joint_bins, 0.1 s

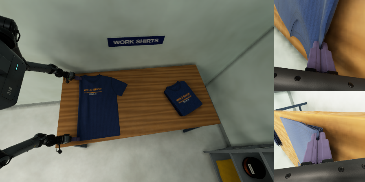R joints -24 20 -50 62 42 5 -50, 187 -233 30, 75 0 -66, -66 0 -75, 4. L joints -28 1 34 57 -35 14 72, 185 392 29, 75 0 -66, -66 0 -75, 4. Torso joints 741. Base. Camera 586 -414 1271, 14 43 -89, 99 -15 8

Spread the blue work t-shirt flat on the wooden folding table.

128 127 128 126 128 129 128 2 128 128 128 128 128 128 128 0 128 128 128 128
